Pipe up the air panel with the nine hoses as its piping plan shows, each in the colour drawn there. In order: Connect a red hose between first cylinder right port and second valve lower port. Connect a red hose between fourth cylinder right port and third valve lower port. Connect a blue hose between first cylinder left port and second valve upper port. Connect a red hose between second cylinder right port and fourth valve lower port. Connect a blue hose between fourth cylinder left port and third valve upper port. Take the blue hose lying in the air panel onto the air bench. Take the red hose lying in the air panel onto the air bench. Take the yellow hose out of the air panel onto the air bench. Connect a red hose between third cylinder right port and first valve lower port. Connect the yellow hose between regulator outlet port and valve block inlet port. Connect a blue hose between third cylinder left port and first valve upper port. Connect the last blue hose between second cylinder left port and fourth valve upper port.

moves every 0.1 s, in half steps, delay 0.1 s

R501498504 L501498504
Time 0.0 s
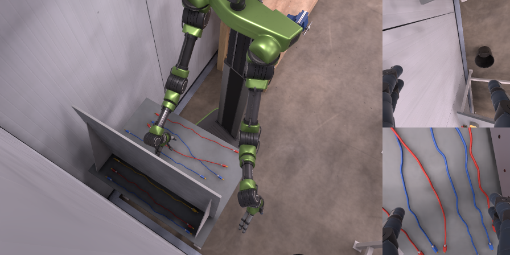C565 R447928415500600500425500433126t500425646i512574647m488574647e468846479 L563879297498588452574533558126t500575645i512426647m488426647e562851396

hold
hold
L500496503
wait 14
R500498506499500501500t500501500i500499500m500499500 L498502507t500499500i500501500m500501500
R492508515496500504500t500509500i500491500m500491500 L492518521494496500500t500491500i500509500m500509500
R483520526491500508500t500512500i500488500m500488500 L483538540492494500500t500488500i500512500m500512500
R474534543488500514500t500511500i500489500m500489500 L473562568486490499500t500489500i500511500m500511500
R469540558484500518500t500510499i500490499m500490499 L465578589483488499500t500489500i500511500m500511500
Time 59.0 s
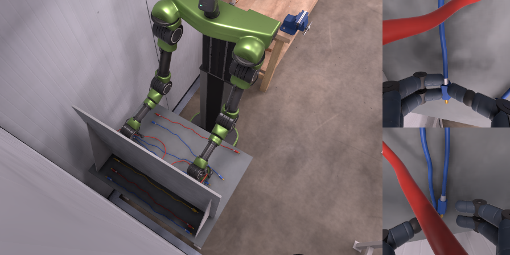C565 R384955445472596501452486414025t500479630i512520631m488520630e442872494 L508955363509595471562517576004t500510626i512488630m488489631e538872434

Lt500485490i500514491m500516490
R501500502498498501500
R501510502494492505500
R502520504488488508500 Lt500484489i500515491m500517489
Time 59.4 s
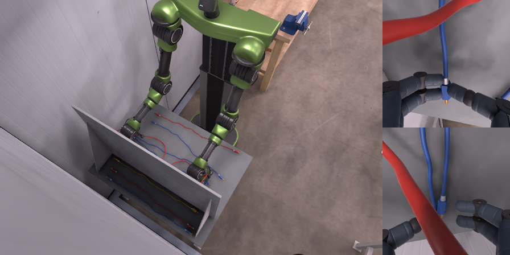C565 R384956445472596500452486413025t500479630i512520631m488520630e442872494 L508955363509595471562517576004t500510626i512489630m488489631e538872434

R504522503488490508500
R501516502 Lt500483488i500516490
R495508494
R488504486498498501500 Lt500482487i500517490m500518488
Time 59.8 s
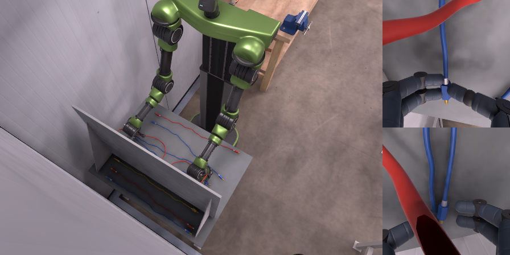C565 R384959445469595493457480412025t500479630i512520631m488520630e445873497 L508955363509595471562517576004t500510626i512489630m488489631e538872434

R483500479
R483500479
R488502486
R496506496
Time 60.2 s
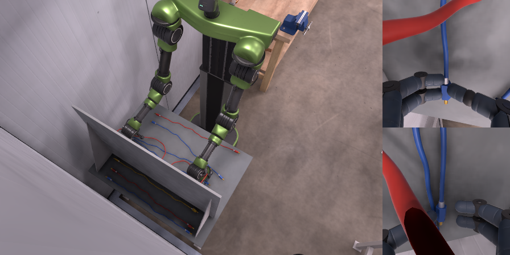C565 R381959442469595493458479412025t500479630i512520631m488520630e442872494 L508955363509595471562517576004t500510626i512489630m488489631e538872434

R501508502
R502508504
R506508508504494498500
R508510512505490497500
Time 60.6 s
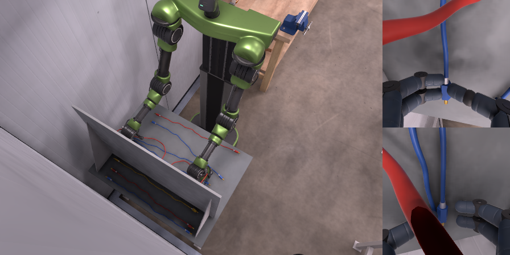C565 R381960442468595493458479412023t500480628i512520631m488520630e441871493 L509955363509595471562517576004t500510626i512489630m488489631e538872434

R508508512505490497500t500498502
hold
Rt500497502
hold
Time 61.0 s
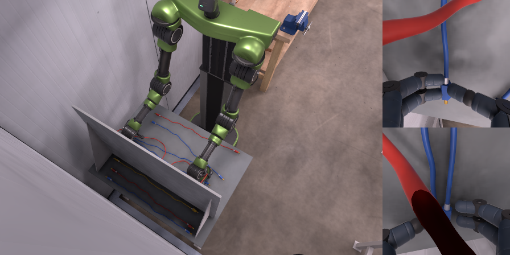C565 R382961443470595494462482409023t500481629i512520631m488520630e442871493 L508955363509595471562517576004t500510626i512489630m488489631e538872434

Rt500496502
hold
Rt500496502 L501498502
hold
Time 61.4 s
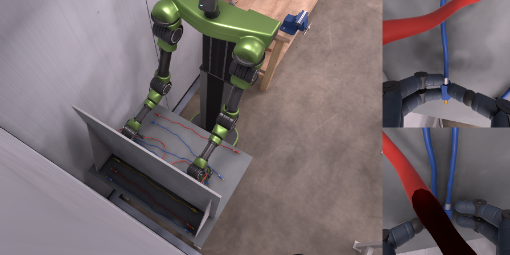C565 R382961443470595494462482409024t500480629i512520631m488520630e442871493 L509955363509595471562517576004t500510626i512489630m488489631e538872434

Rt500502502i500496500m500496501
R502506504t500504501i500495500
R502510504t500504500i500495500m500495500
R501514502t500505500i500495500m500495500
R501516502t500504501i500499500m500495500
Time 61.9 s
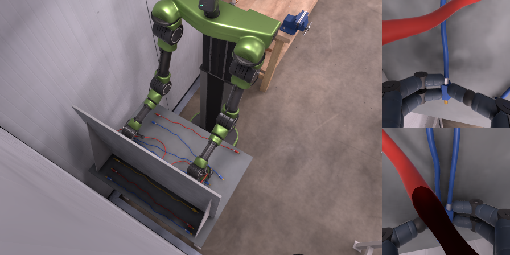C565 R382961443470595494462482409014t500485628i512516631m488516631e441871492 L509955363509595471562517576004t500510626i512489630m488489631e538872434

Ri500501500m500499500
Rt500500501i500497499m500497498
Rt500507496i500491496m500491495
Rt500514490i500484492m500485491
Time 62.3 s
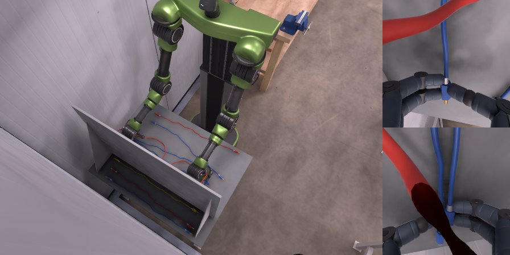C565 R382962443470595494462482409012t500488627i512516631m488516631e441871492 L509955363509595471562517576004t500510626i512489630m488489631e538872434

Rt500519486i500481490m500481489
R501506502
R503502501t500517488
R503498501
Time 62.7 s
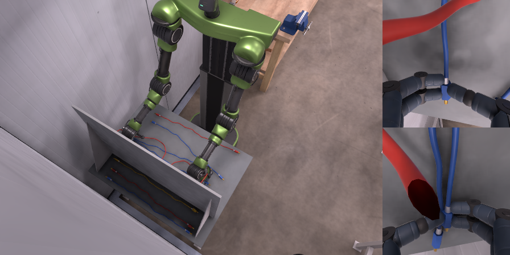C565 R382962443470595494462482409007t500489626i512513629m488512629e441871492 L509955363509595471562517576004t500510626i512489630m488489631e538872434

R503494501
R502488504
R502482504t500518487
R502476504t500515490i500486493m500486492
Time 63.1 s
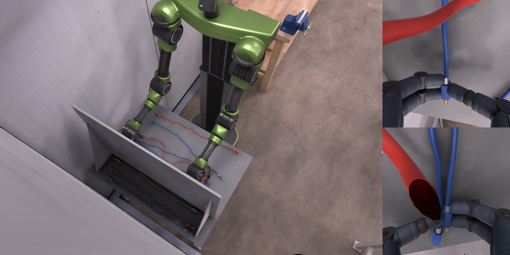C565 R382961443470595494462482409007t500489626i512513629m488512630e441871492 L508955363509595471562517576004t500510626i512489630m488489631e538872434

R503468501t500513492i500489494m500489494
R503464501
R500470500
Rt500515489i500487493m500487492
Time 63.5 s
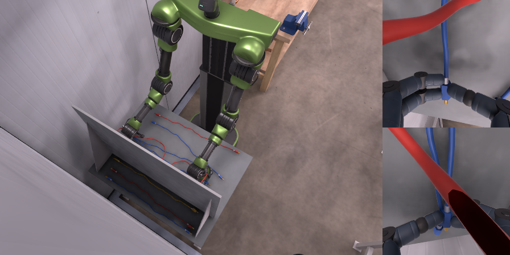C565 R382956443470595494462482409007t500488627i512513629m488512630e443872495 L509955363509595471562517576004t500510626i512489630m488489631e538872434

Rt500517487i500485492m500485491
R501496502t500519486i500484491m500484490
hold
Ri500484491
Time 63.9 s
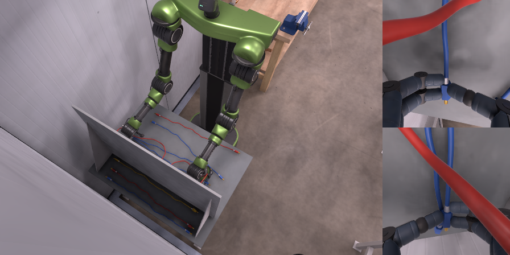C565 R382955443470595494462482409007t500488627i512512629m488512630e443872495 L508955363509595471562517576004t500510626i512489630m488489631e538872434

hold
hold
hold
hold
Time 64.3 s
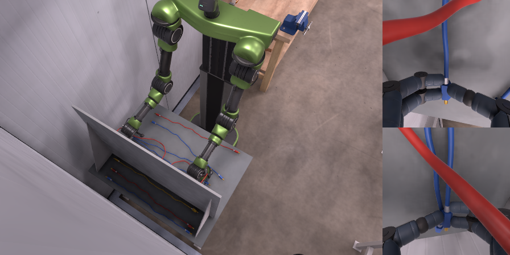C565 R382955443470595494462482409007t500488627i512512629m488512630e443872495 L508955363509595471562517576004t500510626i512489630m488489631e538872434

hold
hold
hold
hold
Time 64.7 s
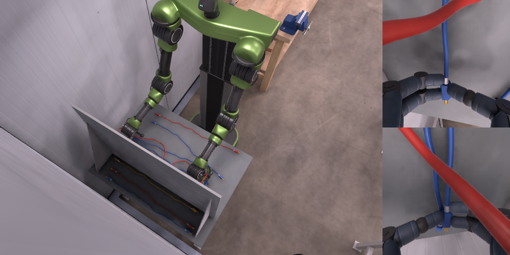C565 R382955443470595494462482409007t500488627i512512629m488512630e443872495 L508955363509595471562517576004t500510626i512489630m488489631e538872434

hold
R501508502
R501516502501502497500
R501524502
